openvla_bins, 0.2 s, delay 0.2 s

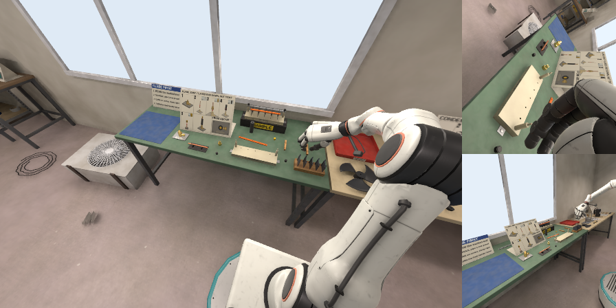R 413 -34 819, 11 38 92, -95 -24 21, 13, tips 21 49 176, 34 84 178, 9 84 178, -14 57 94, -30 56 84. Base. Head 20 48. Camera 796, 0 -67 -74

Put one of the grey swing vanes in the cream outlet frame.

127 117 135 128 126 127 24 128 128 128 128 128 128 128 128 128 128 128 128 128 128 128 128 128 128 128 128
